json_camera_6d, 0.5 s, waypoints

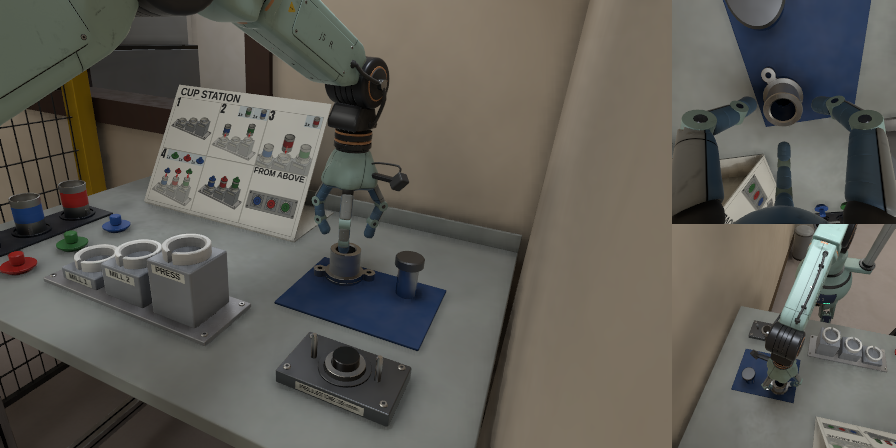R 18 17 761, -6 91 40, -91 12 -39, 71, tips 0 -43 147, 38 22 147, -38 22 146. Camera 1259, 5 -91 -40
{"arm": {"position": [0.018, 0.017, 0.761], "rotation": [0.407, 0.387, -0.828, -0.912, 0.116, -0.394], "gripper": 0.071, "thumb": [0.000, -0.043, 0.147], "index": [0.038, 0.022, 0.147], "middle": [-0.038, 0.022, 0.146]}}

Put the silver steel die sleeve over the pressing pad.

{"arm": {"position": [0.018, 0.022, 0.765], "rotation": [0.413, 0.388, -0.824, -0.909, 0.123, -0.398], "gripper": 0.059, "thumb": [0.000, -0.036, 0.146], "index": [0.030, 0.017, 0.146], "middle": [-0.030, 0.017, 0.145]}}
